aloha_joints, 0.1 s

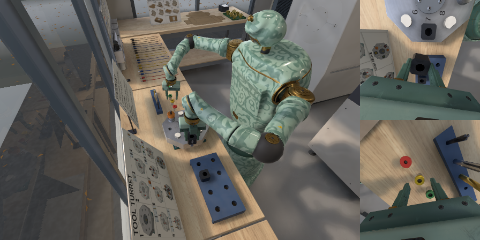R joints 97 57 -99 108 112 -94 11, 479 -281 865, 1 0 -100, 94 -35 1, 52. L joints 106 38 -91 103 131 -112 1, 494 160 974, 0 0 -100, -98 19 0, 42. Torso joints 270. Base. Camera 674 628 1621, -18 -66 -73, -96 29 -3
[1.852, 0.659, -1.589, 1.803, 2.291, -1.948, 0.013, 0.38, 1.695, 0.987, -1.736, 1.888, 1.956, -1.644, 0.193, 0.48, 0.270, 0.000, 0.000, 0.000]

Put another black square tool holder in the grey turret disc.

[1.810, 0.519, -1.520, 1.681, 2.293, -2.009, -0.284, 0.29, 1.695, 0.989, -1.736, 1.889, 1.956, -1.643, 0.192, 0.48, 0.270, 0.000, 0.000, 0.000]
